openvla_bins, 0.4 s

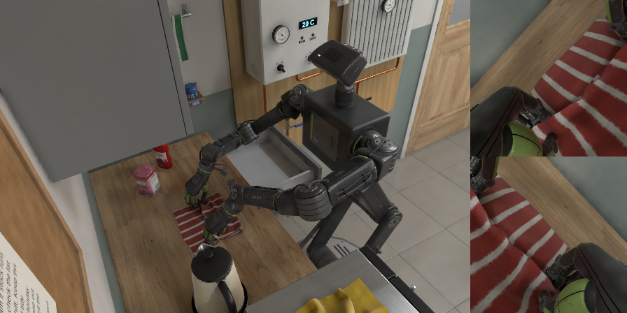R -142 192 1511, 10 78 62, -76 46 -45, 6, tips 17 43 119, 21 62 123, 4 66 123, -13 67 122, -28 69 109. L -65 295 1371, 10 78 62, 97 -20 11, 4, tips 17 -44 118, 21 -60 123, 4 -66 123, -12 -67 122, -28 -69 109. Base. Camera 2002, -9 -78 -62

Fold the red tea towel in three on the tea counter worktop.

128 128 129 128 128 128 46 127 123 130 128 129 128 128 127 129 128 125 128 128 125 128 129 129 129 128 128 128 40 127 135 131 128 126 129 128 129 128 128 131 128 128 131 128 128 128 128
